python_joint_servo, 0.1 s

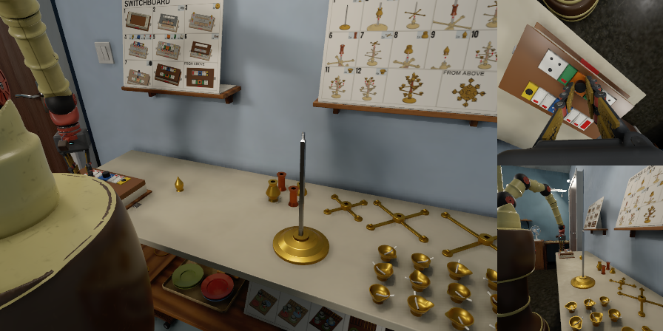R joints -36 38 39 75 1 28 5, 515 350 79, 0 1 -100, -50 87 1, 24. Torso joints 343. Base. Camera -246 -476 593, 85 28 -45, 28 -96 -5
arm.servo_j([-0.621, 0.655, 0.680, 1.315, 0.018, 0.489, 0.084])
arm.gripper.move(0.024)
torso.move(0.343)
base.move(0.000, 0.000, 0.000)

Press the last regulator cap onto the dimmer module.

arm.servo_j([-0.624, 0.659, 0.682, 1.313, 0.000, 0.487, 0.104])
arm.gripper.move(0.039)
